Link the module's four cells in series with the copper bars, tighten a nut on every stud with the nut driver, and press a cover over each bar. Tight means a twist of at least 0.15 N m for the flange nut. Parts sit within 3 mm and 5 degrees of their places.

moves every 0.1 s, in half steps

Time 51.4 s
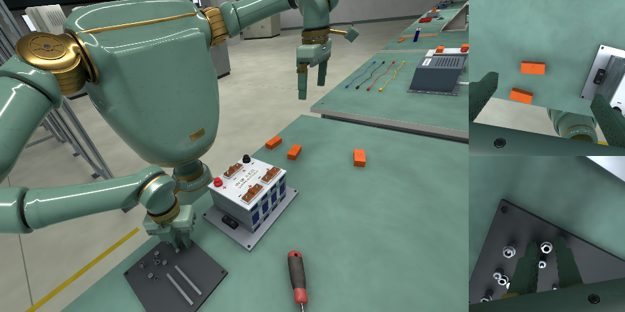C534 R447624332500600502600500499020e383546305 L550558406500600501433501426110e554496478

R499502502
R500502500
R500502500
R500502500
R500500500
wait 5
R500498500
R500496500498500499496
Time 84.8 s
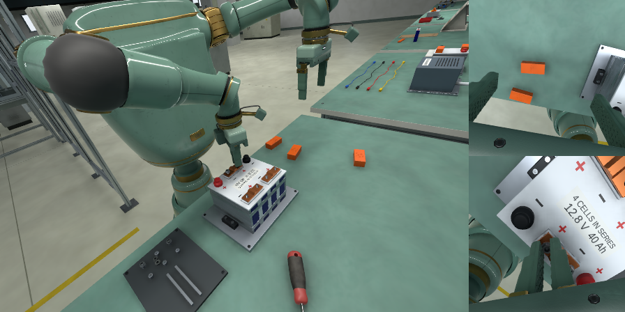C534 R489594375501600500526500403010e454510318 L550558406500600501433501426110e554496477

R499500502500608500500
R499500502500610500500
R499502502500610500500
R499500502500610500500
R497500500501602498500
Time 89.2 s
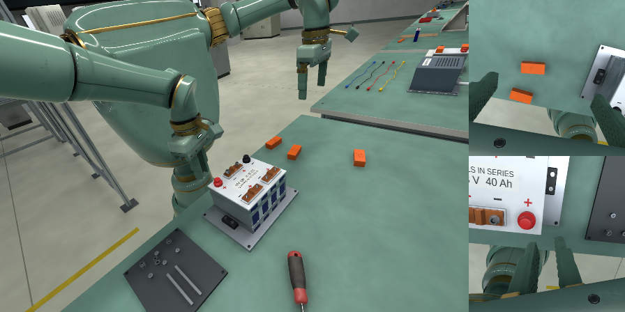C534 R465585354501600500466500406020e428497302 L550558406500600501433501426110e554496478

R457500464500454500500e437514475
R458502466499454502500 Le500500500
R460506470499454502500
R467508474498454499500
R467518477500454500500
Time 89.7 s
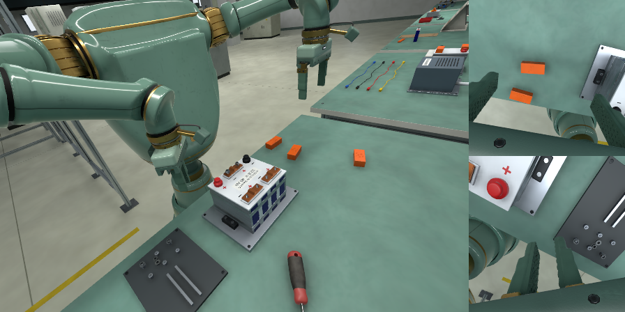C534 R455586346502600500507500400020e412500297 L550558406500600501433501426110e554496477

R473520479499454502500
R475522483499454502500
R476522485500454500500
R476522485500454500500e462528495
R476524485498452499500e458538497
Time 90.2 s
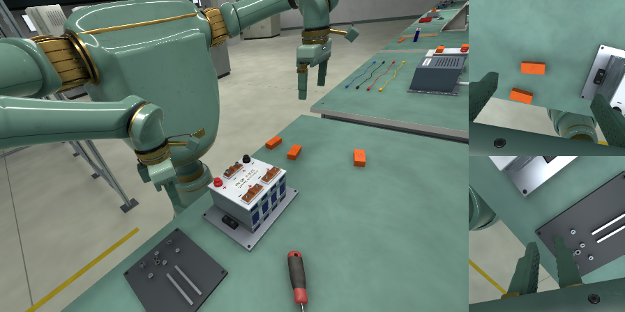C534 R449592341501600501548501412020e402506295 L550558406500600501433501426110e554496478

R479526485498452499500
R479526485500454500500e463528501
R479524485500454500500
R476522485500454500500
R474524484500454500500e458528504
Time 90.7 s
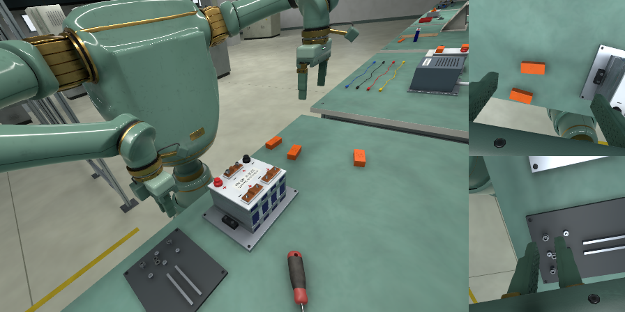C534 R444598338501600501580500440020e393513295 L550558406500600501433501426110e554495477

R473524486500454500500
R476526485498454499500
R479530488498456499500
R483540490500460500500
R487552491500476500500
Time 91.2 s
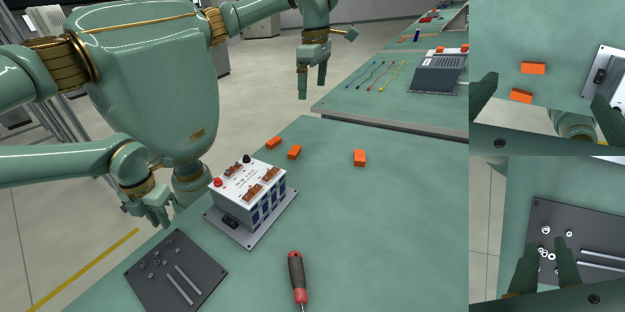C534 R438607334500600501597500476020e385518297 L550558406500600501433501426110e554496478

R492560494500490500500e495540507
R495552497
R498534499
R500516500
hold
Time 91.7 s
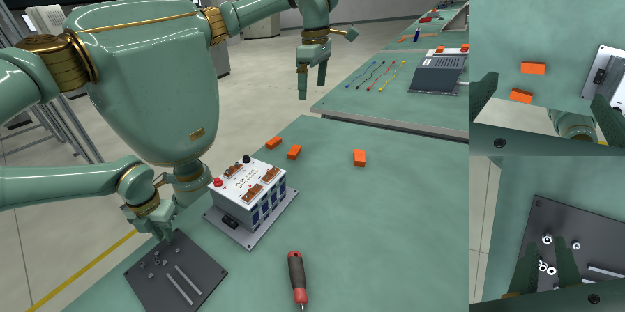C534 R437618333500600501598500480020e386525298 L550558406500600501433501426110e554496477

hold
hold
R500500500
R500502500
R502504501
R500506503
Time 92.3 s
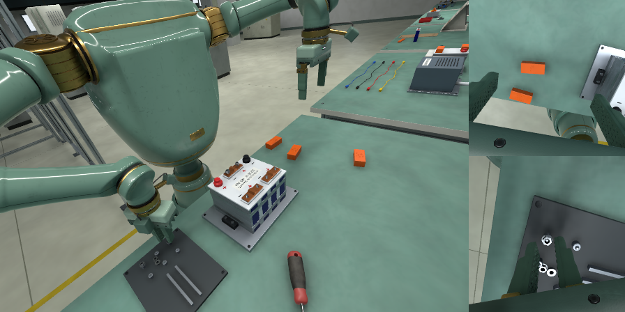C534 R437618333500600501598500480020e386526298 L550558406500600501433501426110e554496477

R500508503
R500510503
R502510501
R502510501
R500508503
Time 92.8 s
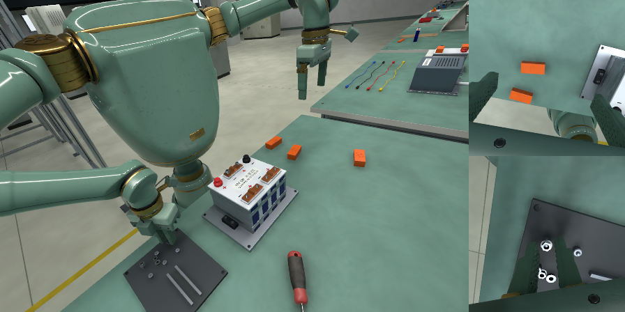C534 R437621334500600501598500480020e387527298 L550558406500600501433501426110e554496477

R499506502
hold
R500500500
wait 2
R500500500500500500497
hold
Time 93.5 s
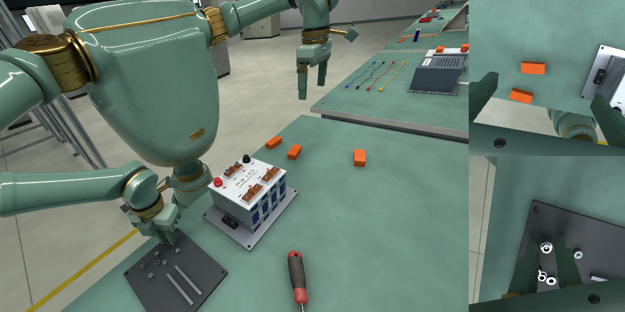C534 R437622334500600501598500480017e387528298 L550558406500600501433501426110e554496477

R500500500500500500497
hold
R499498502500500500497
hold
R500500500
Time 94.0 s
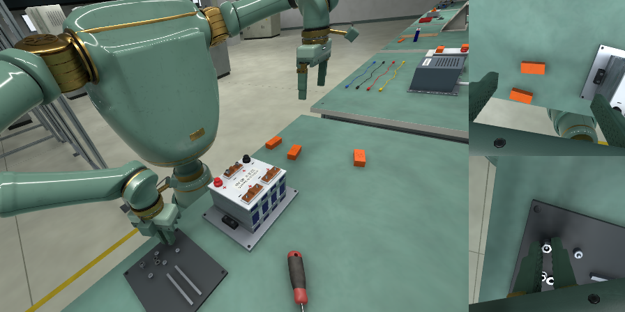C534 R437622334500600501598500480012e387528298 L550558406500600501433501426110e554496477

R500500500
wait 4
R500500500500500500504
hold
hold
R499498502
hold
hold
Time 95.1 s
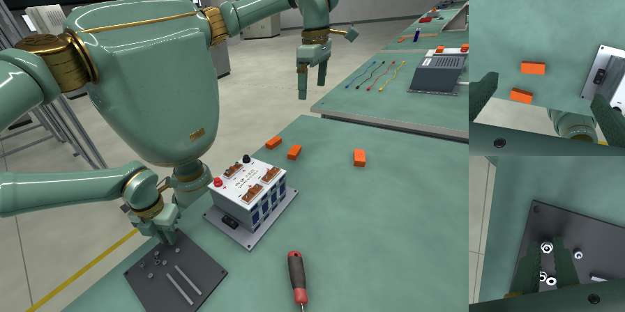C534 R437622334500600502598500480016e387528298 L550558406500600501433501426110e554496477

R500498500
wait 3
R500500500500500500497
hold
R499500502500500500497
hold
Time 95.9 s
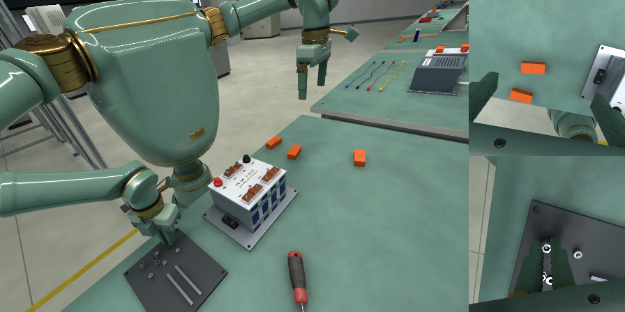C534 R437622334500600502598500480010e388528298 L550558406500600501433501426110e554496477

R500498500500500500497
R500498500
hold
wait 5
R500492500
R500484500
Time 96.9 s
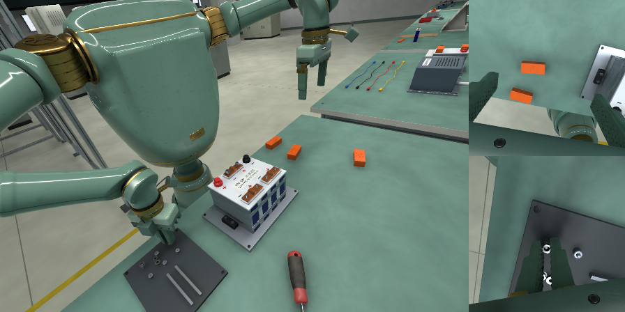C534 R437621334500600502598500480010e387527298 L550558406500600501433501426110e554496477

R499472502
R498464503
R503456502500488500500
R512452504500476500500
R518458503500464500500
